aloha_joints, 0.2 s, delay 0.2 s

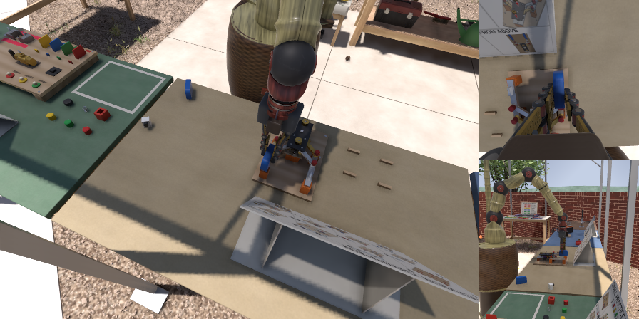R joints 1 15 37 94 0 33 18, 561 -10 964, 0 0 -100, -33 -94 0, 19. Torso joints 315. Base. Camera 950 -89 1501, -55 -1 -83, -7 100 4
[0.021, 0.262, 0.654, 1.639, -0.001, 0.579, 0.318, 0.14, 0.315, 0.000, 0.000, 0.000]

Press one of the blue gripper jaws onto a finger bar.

[0.021, 0.266, 0.657, 1.638, -0.002, 0.570, 0.319, 0.07, 0.315, 0.000, 0.000, 0.000]
